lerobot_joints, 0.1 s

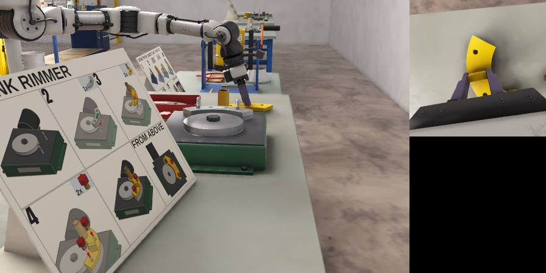R joints -56 88 95 79 -79 -71 144, 880 182 32, 29 6 -96, 18 -98 -1, 38. Torso joints 661. Base. Camera 929 -1251 369, -12 94 -31, 99 13 -1
{"j1.pos": -55.9, "j2.pos": 88.3, "j3.pos": 94.7, "j4.pos": 79.0, "j5.pos": -79.0, "j6.pos": -71.0, "j7.pos": 144.4, "grip.pos": 34, "t1.pos": 661.0, "forward.pos": 0.0, "left.pos": 0.0, "turn_left.pos": 0.0}

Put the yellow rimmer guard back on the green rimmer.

{"j1.pos": -55.8, "j2.pos": 90.8, "j3.pos": 92.6, "j4.pos": 83.0, "j5.pos": -79.8, "j6.pos": -73.5, "j7.pos": 141.5, "grip.pos": 0, "t1.pos": 661.7, "forward.pos": 0.1, "left.pos": 0.0, "turn_left.pos": 0.0}
